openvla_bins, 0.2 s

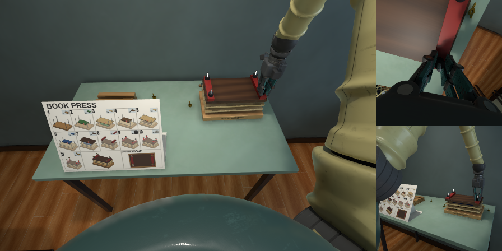R 349 -166 837, 0 62 78, 100 -5 4, 20. Head -14 52. Camera 723, 0 -62 -78

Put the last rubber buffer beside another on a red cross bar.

128 128 128 128 128 128 100 128 128
